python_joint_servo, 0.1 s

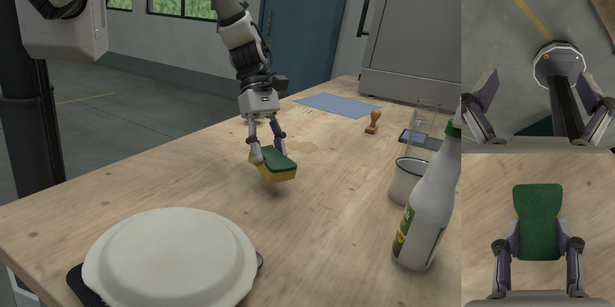R joints 128 36 98 -100 -42 130, 554 -578 70, 17 -54 -82, -96 -29 0, 45. L joints 146 0 98 0 -48 0, 563 247 229, 0 0 -100, 0 -100 0, 96. Torso joints 730. Camera 347 -1163 346, 19 89 -42, 98 -17 8
right.servo_j([2.236, 0.621, 1.715, -1.752, -0.736, 2.266])
right.gripper.move(0.045)
left.servo_j([2.545, 0.002, 1.708, 0.000, -0.835, -0.001])
left.gripper.move(0.096)
torso.move(0.730)

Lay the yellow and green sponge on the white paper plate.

right.servo_j([2.265, 0.713, 1.692, -1.707, -0.842, 2.278])
right.gripper.move(0.043)
left.servo_j([2.545, 0.001, 1.708, -0.001, -0.835, 0.000])
